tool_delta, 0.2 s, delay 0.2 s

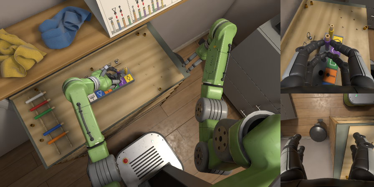R 361 819 411, 0 100 0, -83 0 -56, 126, tips 18 -74 147, 18 74 147, -18 74 147, -18 -74 147. L -53 803 311, 52 69 51, 70 0 -72, 9, tips 18 12 146, 18 -13 146, -18 -6 146, -18 5 146. Base. Camera 894, 8 96 27, 100 -8 0

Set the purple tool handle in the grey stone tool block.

R500500500 L488500510500500500491t500491497i500513495m500511495r500489495 B500500500
